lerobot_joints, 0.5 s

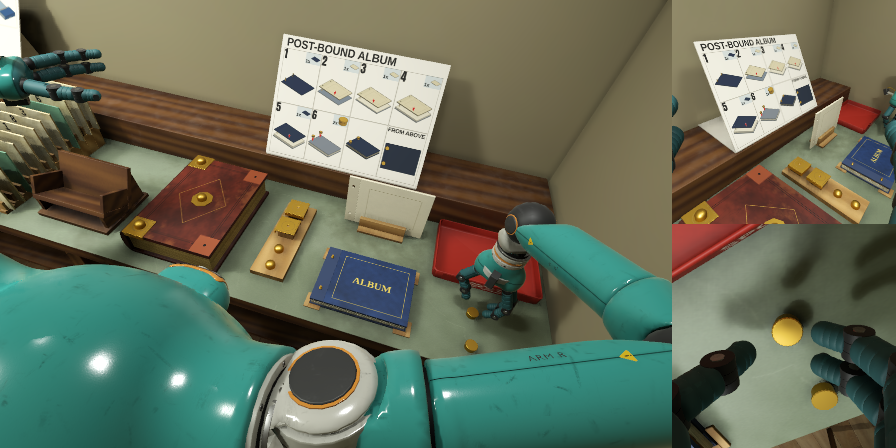R joints 86 97 -89 102 -80 70 -44, 417 -466 52, 0 -1 -100, -42 -91 1, 35, tips 0 -27 145, 12 25 146, -12 25 146. L joints 21 57 44 124 -69 68 -103, 402 303 385, 63 -77 -7, -77 -63 3, 126, tips 0 75 145, 12 -74 147, -12 -74 147. Torso joints 467. Base. Camera -59 -245 676, 68 14 -72, 28 -96 7
{"right_j1.pos": 86.0, "right_j2.pos": 97.2, "right_j3.pos": -88.8, "right_j4.pos": 101.5, "right_j5.pos": -79.9, "right_j6.pos": 70.1, "right_j7.pos": -44.0, "right_grip.pos": 27, "right_thumb_x.pos": 0.0, "right_thumb_y.pos": -26.6, "right_thumb_z.pos": 145.3, "right_index_x.pos": 11.5, "right_index_y.pos": 25.1, "right_index_z.pos": 146.4, "right_middle_x.pos": -11.5, "right_middle_y.pos": 24.9, "right_middle_z.pos": 146.5, "left_j1.pos": 21.4, "left_j2.pos": 56.5, "left_j3.pos": 44.0, "left_j4.pos": 123.6, "left_j5.pos": -69.0, "left_j6.pos": 67.7, "left_j7.pos": -103.1, "left_grip.pos": 100, "left_thumb_x.pos": 0.0, "left_thumb_y.pos": 75.1, "left_thumb_z.pos": 145.4, "left_index_x.pos": 11.5, "left_index_y.pos": -74.1, "left_index_z.pos": 146.5, "left_middle_x.pos": -11.5, "left_middle_y.pos": -74.1, "left_middle_z.pos": 146.5, "t1.pos": 467.1, "forward.pos": 0.0, "left.pos": 0.0, "turn_left.pos": 0.0}

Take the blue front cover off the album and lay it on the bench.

{"right_j1.pos": 92.0, "right_j2.pos": 94.6, "right_j3.pos": -86.2, "right_j4.pos": 110.9, "right_j5.pos": -80.6, "right_j6.pos": 75.9, "right_j7.pos": -5.5, "right_grip.pos": 45, "right_thumb_x.pos": 0.0, "right_thumb_y.pos": -36.1, "right_thumb_z.pos": 145.6, "right_index_x.pos": 11.5, "right_index_y.pos": 34.5, "right_index_z.pos": 146.7, "right_middle_x.pos": -11.5, "right_middle_y.pos": 35.1, "right_middle_z.pos": 146.8, "left_j1.pos": 21.4, "left_j2.pos": 56.5, "left_j3.pos": 44.0, "left_j4.pos": 123.6, "left_j5.pos": -69.0, "left_j6.pos": 67.8, "left_j7.pos": -103.2, "left_grip.pos": 100, "left_thumb_x.pos": 0.0, "left_thumb_y.pos": 75.2, "left_thumb_z.pos": 145.4, "left_index_x.pos": 11.5, "left_index_y.pos": -74.1, "left_index_z.pos": 146.5, "left_middle_x.pos": -11.5, "left_middle_y.pos": -74.1, "left_middle_z.pos": 146.5, "t1.pos": 467.3, "forward.pos": -0.1, "left.pos": 0.0, "turn_left.pos": 0.0}
